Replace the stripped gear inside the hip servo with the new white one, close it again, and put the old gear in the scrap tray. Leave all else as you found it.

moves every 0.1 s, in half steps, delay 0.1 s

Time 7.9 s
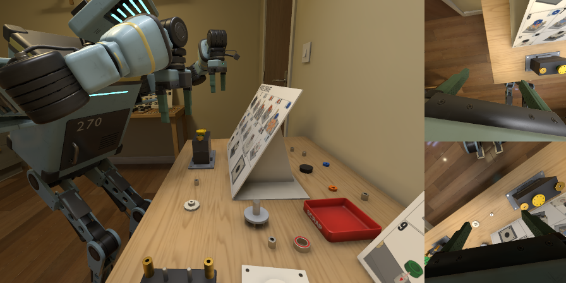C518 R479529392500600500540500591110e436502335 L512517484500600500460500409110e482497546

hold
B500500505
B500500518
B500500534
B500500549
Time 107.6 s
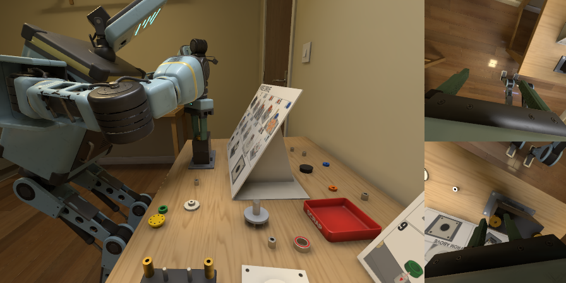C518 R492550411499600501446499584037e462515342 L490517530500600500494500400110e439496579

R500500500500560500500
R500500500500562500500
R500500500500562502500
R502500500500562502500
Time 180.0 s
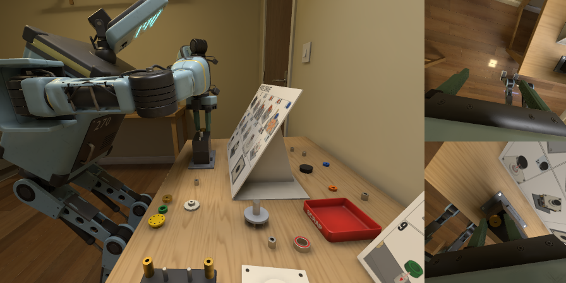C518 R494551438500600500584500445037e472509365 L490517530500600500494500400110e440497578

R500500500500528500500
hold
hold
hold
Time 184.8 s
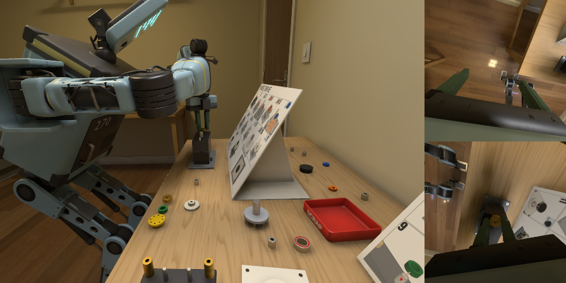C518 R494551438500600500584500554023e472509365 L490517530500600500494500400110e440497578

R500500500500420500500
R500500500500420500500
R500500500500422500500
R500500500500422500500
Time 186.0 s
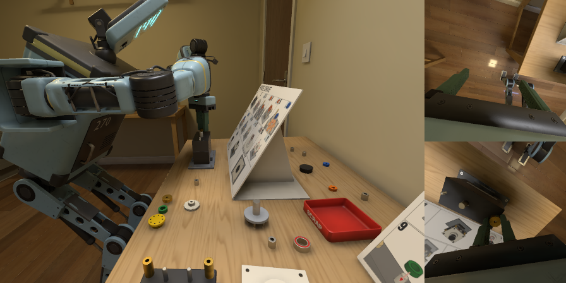C518 R494551438500600500431500572023e472509366 L490517530500600500494500400110e440497578

hold
hold
hold
R500498500
hold
R500496500
R500500500
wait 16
R500500500500500500515
R500500500500500500513
hold
hold
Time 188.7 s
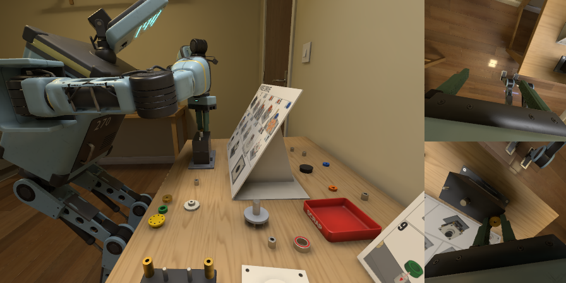C518 R494551438500600500428500569023e472509366 L490517530500600500494500400110e440497578

hold
hold
hold
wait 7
R500500500500514500500
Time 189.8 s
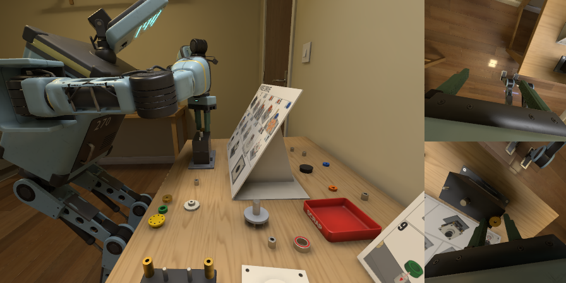C518 R494551438500600500428500569036e472509366 L490517530500600500494500400110e440497578

R500500500500538500500
R500500500500556500500
R500500500500562500500
R500500500500562500500
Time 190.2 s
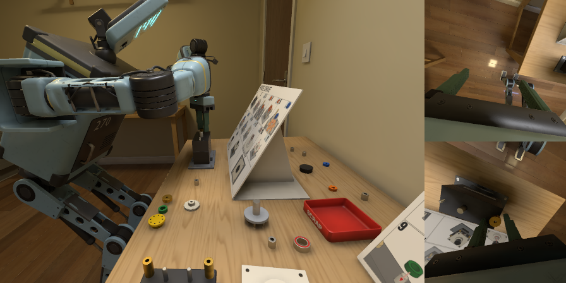C518 R494551438500600500452500588036e472509366 L490517530500600500494500400110e440497578

R500500500500560500500
R500500500500560500500
R500500500500562500500
R500500500500562500500
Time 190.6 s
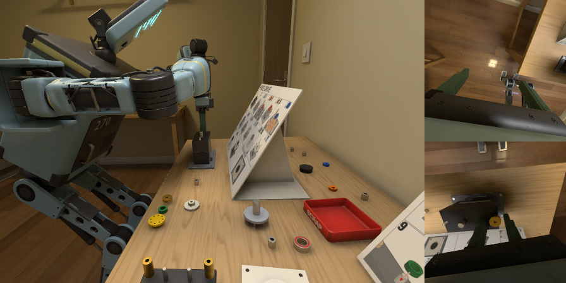C518 R494551438500600500496500600036e472510366 L490517530500600500494500400110e440497578

R500500500500562500500
R500500500500560500500
R498500500500560500500
R498500500500562500500
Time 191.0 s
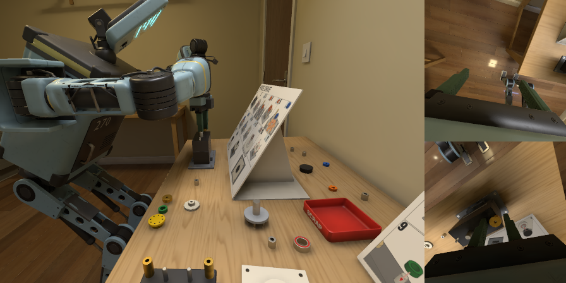C518 R494551438500600500542500591036e472510366 L490517530500600500494500400110e440497578

R500500500500562500500
R502500500500562500500
R500500500500562500500
R500500500500560500500
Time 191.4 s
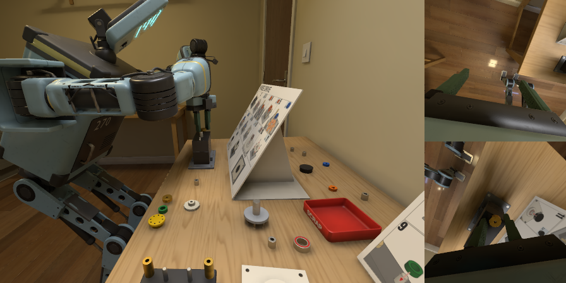C518 R494551438500600500582500557036e472510366 L490517530500600500494500400110e440497578

R500500500500560500500
R500500500500562500500
R500500500500562500500
R500500500500560500500
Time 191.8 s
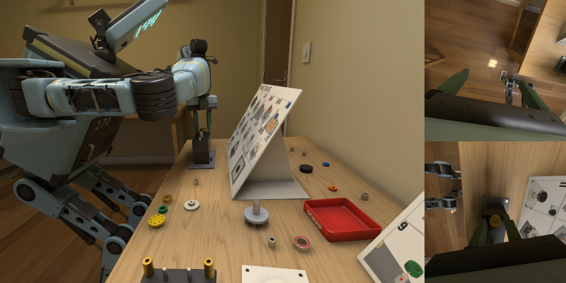C518 R494551438500600500598500520036e472511366 L490517530500600500494500400110e440497578

R500500500500560500500
R498500500500562500500
R498500500500562500500
R500500500500562500500
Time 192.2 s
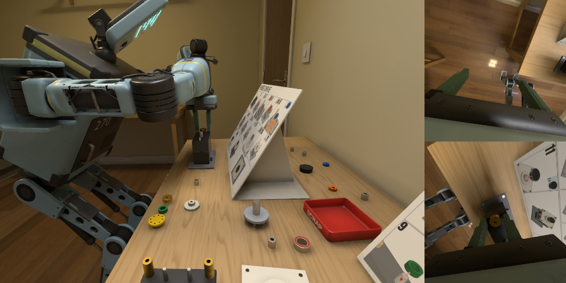C518 R494551438500600500595500469036e472511366 L490517530500600500494500400110e440497578

R502500502500562500500
R500500502500560500500
R500500500500546500500
R500500498500522500500
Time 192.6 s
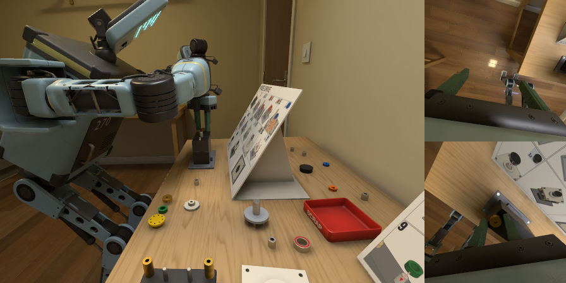C518 R494551439500600500574500433036e472511366 L490517530500600500494500400110e440497578

R502500498500506500500
hold
R500500500
hold
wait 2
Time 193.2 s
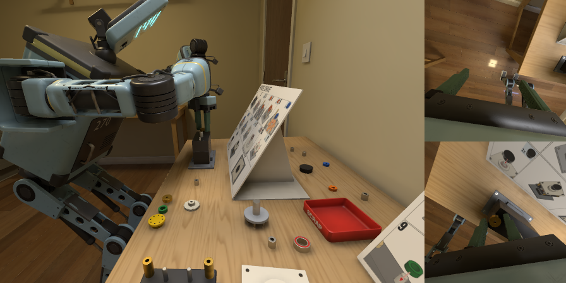C518 R494551438500600500572500431036e472511366 L490517530500600500494500400110e440497578

R500500500500500500494
hold
R500500500500500500494
hold
R500500500500500500494
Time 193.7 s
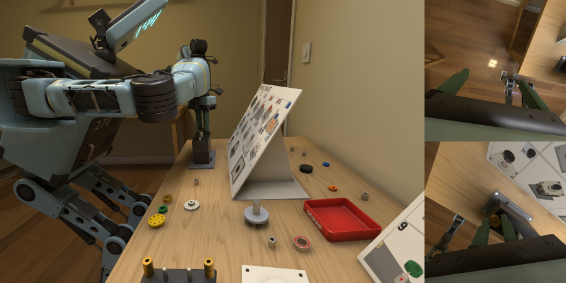C518 R494551438500600500572500431026e472511366 L490517530500600500494500400110e440497578

hold
R500500500500500500494
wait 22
R500500500500482500500
R500500500500450500500
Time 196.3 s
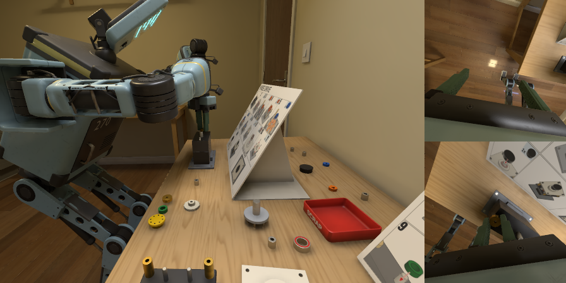C518 R494551438500600500572500431023e472512366 L490517530500600500494500400110e440497578

R500500500500428500500
R500500500500422500500
R500500500500422500500
R500500500500420498500
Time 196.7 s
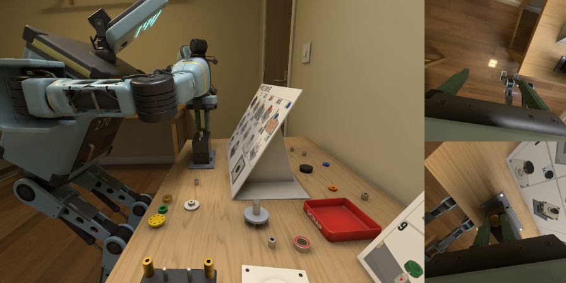C518 R494551438500600500596500471023e472511366 L490517530500600500494500400110e440497578

R500500500500420500500
R500500500500422500500
R500500500500422500500
R500500500500420500500
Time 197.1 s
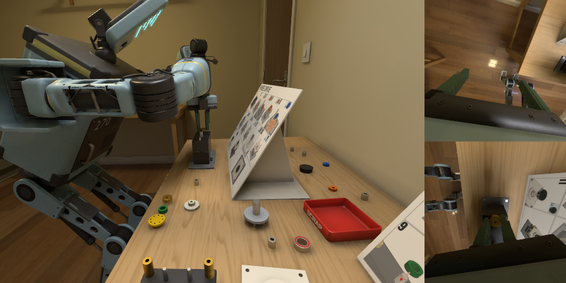C518 R494551438500600500596500529023e472511366 L489517530500600500494500400110e440497578

R500500500500420500500
R500500500500420500500
R500500500500420500500
R500500500500420500500
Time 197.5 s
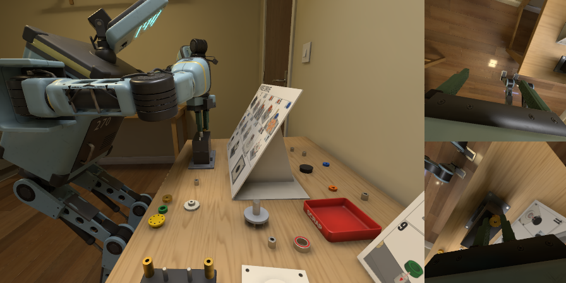C518 R494551438500600500562500578023e472511366 L490517530500600500494500400110e440497578

R500500500500422500500
R500500500500422500500
R500500500500420500500
R500500500500420500500
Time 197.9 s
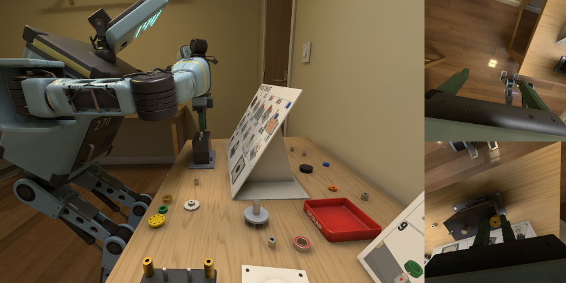C518 R494551438500600500508500600023e472510366 L490517530500600500494500400110e440497578

R500500500500420500500
R500500500500420500500
R500500500500422500500
R500500500500440500500
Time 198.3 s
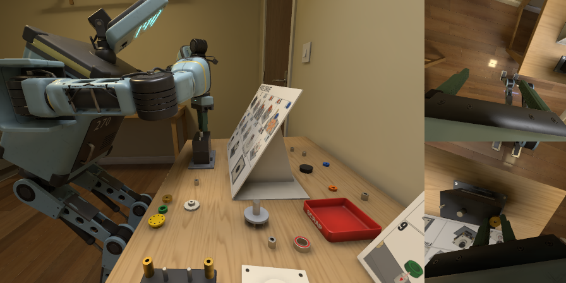C518 R494551438500600500450500586023e472510366 L490517530500600500494500400110e440497578

R500500500500470500500
hold
hold
hold
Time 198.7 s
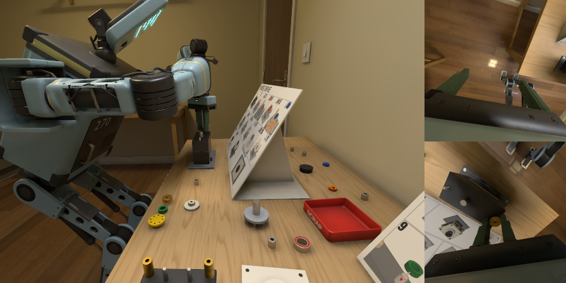C518 R494551438500600500428500569023e472510366 L490517530500600500494500400110e440497578

hold
R500498500e500490498
Re500486498
R500500500e500502500
hold
